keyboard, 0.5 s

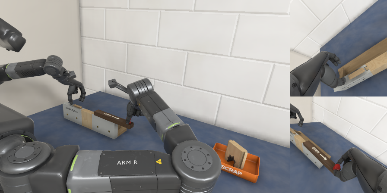R -39 375 722, -26 95 15, 24 -9 97, 5, tips 15 30 124, 16 56 126, 6 44 69, -9 40 61, -21 40 55. L -330 398 938, 0 100 -1, -51 -1 -86, 47, tips 15 -15 124, 24 -77 125, 6 -77 125, -10 -40 66, -21 -39 59. Base. Camera 498, 2 35 94, 100 -7 0

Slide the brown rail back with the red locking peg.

R> a1 r13 w4 x5 middle 0 0 -4 ring -1 1 -3 little -1 1 -2 L> x3
